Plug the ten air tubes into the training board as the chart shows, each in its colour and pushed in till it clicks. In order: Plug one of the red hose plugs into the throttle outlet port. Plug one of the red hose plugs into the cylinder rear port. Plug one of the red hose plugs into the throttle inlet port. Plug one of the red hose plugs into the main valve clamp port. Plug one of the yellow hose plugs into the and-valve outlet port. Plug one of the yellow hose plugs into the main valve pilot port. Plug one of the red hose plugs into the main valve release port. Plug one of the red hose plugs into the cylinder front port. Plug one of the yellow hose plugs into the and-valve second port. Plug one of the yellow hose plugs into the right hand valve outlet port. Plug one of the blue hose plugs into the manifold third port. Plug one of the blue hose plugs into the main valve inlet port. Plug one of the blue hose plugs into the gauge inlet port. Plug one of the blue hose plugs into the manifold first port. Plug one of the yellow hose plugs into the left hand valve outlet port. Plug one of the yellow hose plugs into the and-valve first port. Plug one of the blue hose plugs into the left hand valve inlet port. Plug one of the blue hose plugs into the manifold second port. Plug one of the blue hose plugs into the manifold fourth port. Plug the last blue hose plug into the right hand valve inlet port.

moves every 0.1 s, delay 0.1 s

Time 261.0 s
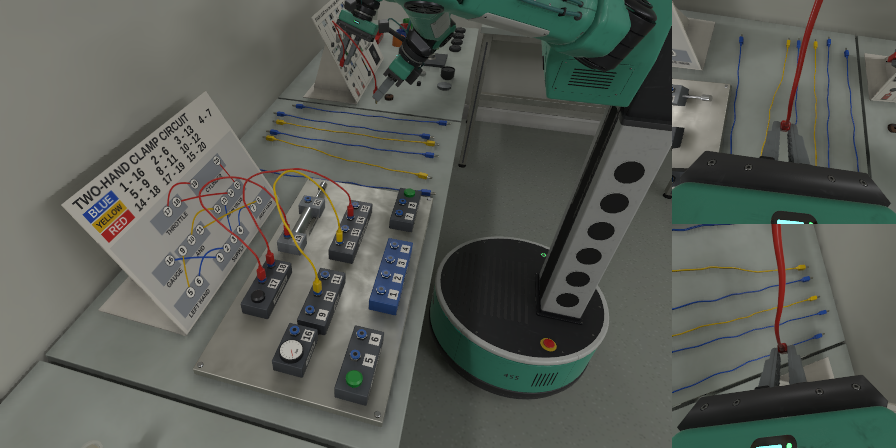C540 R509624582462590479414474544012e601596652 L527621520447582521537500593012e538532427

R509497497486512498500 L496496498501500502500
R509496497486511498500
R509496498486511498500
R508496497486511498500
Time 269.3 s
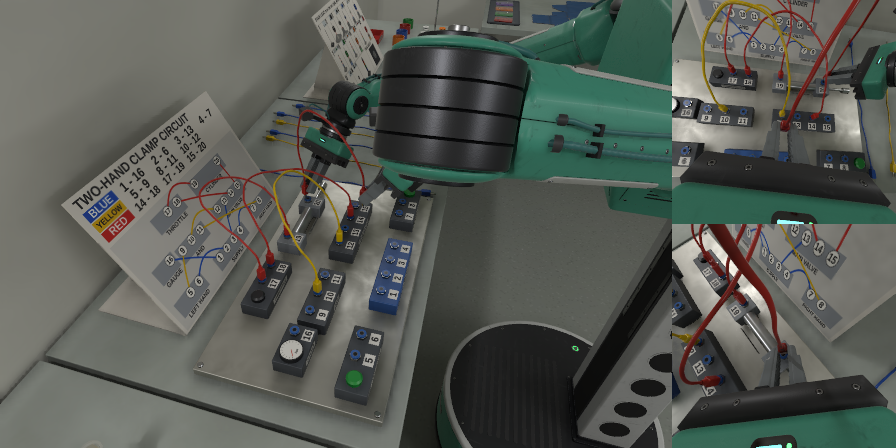C540 R486650459456580459431499573012e587616533 L516624418445581522537500593012e525536327

hold
R502500499501500498500
R502498499
R504498500501500498500
R505498500
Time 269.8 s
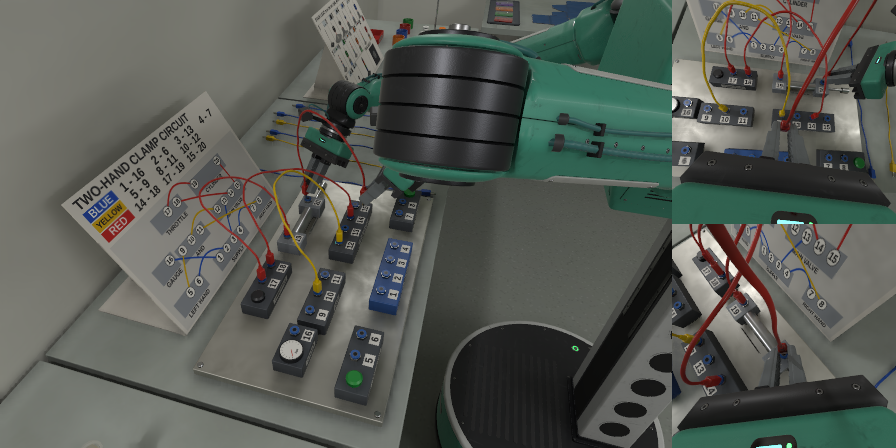C540 R486650459457581460431500573012e587615533 L516624418445581522537500593012e525535327

hold
R503499500
hold
hold
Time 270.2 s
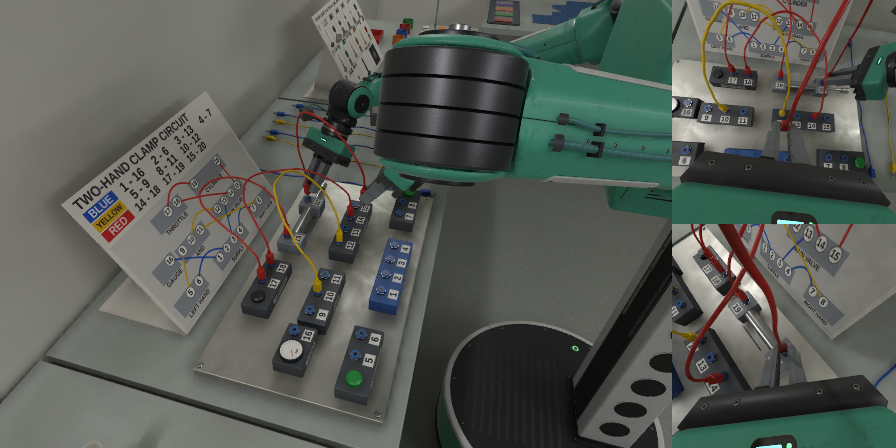C540 R487650459458581460431500573012e587615533 L516624418445581522537500593012e525535327

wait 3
R500499500
R499500500
hold
R500502500
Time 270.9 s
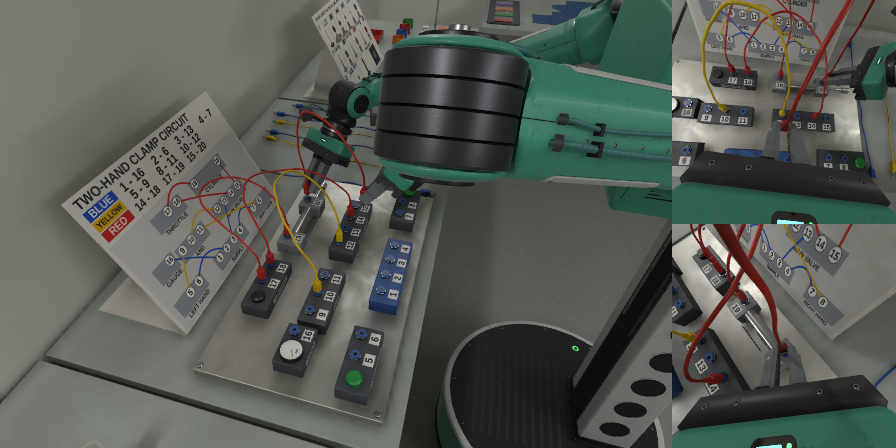C540 R487650459458581460431500573012e587615533 L516624418445581522537500593012e525535327

R501503500
R501504500
R500499500
hold
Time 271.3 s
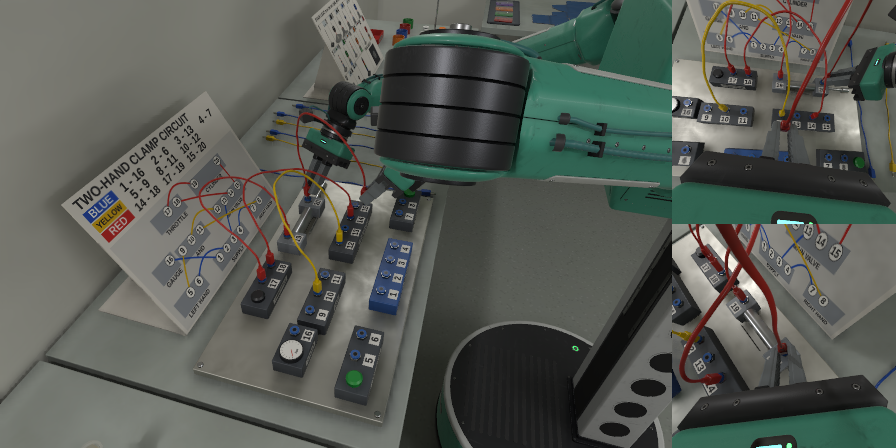C540 R487651459458581460431500573012e587616533 L516624418445581522537500593012e525536327

hold
hold
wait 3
R501500500500501500500
R501502500
